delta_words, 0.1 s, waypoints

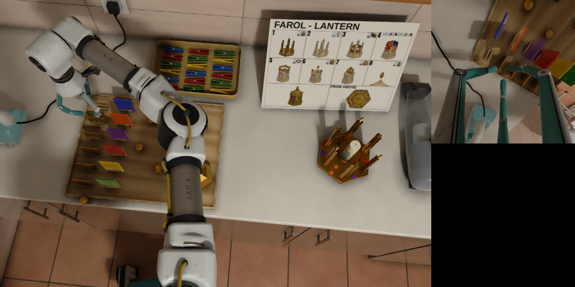R -387 1029 509, 0 100 0, -9 0 -100, 34, tips 0 -23 200, 20 12 200, -21 12 200. Base. Camera 2041, 0 93 36, 100 0 0

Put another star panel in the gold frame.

R down 14 tipaway 0t500500500i499499500m501499500 B500500500
